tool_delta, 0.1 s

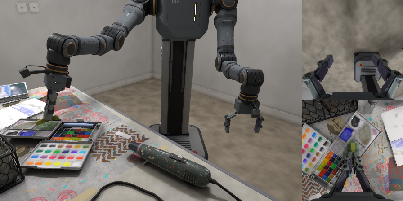R -340 335 634, -28 94 -18, -56 0 83, 1. L 365 479 750, 0 100 0, -100 0 3, 106. Camera 1140, 0 41 91, 100 0 0

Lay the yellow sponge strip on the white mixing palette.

R497499510501500500499 L500500500
